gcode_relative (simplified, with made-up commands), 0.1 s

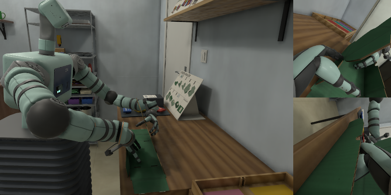R 458 -135 814, 51 9 -86, -14 99 3, 81, tips 13 -11 103, 18 86 105, 3 90 105. L 483 26 858, -62 -72 -31, -78 62 10, 81, tips 13 10 103, 17 -80 106, 3 -89 105. Camera 490 -896 1276, 0 96 -27, 100 1 2

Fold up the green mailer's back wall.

T1 G91 G1 X0.0 Y0.0 Z0.0 A0.0 B0.0 C0.0 S72.0
T2 G91 G1 X2.2 Y-0.3 Z0.6 A-0.2 B1.7 C1.3 S80.5
T2 M100 (index) 1.2 -0.8 -0.2
